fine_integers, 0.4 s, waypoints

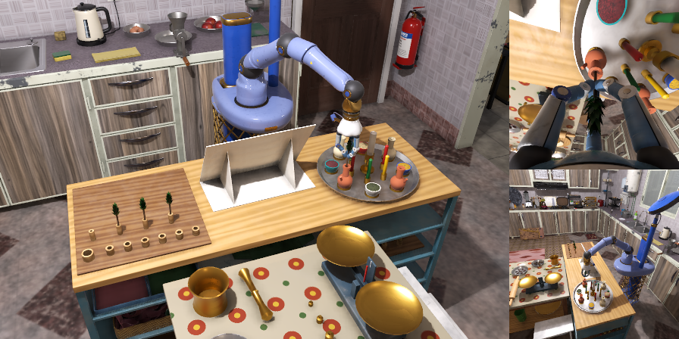R 643 189 159, 8 0 -100, 24 97 2, 1, tips 0 -6 147, 7 5 146, -9 5 147. Base. Camera 1947 -612 1176, -77 25 -59, 31 95 0
64258,18945,15942,3752,30435,120,77,0,-614,14673,727,492,14648,-901,486,14748,0,0,0

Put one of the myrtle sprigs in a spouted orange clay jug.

64300,18969,14936,3746,30431,131,0,-100,-89,14401,-167,188,14166,389,-107,14050,0,18,0
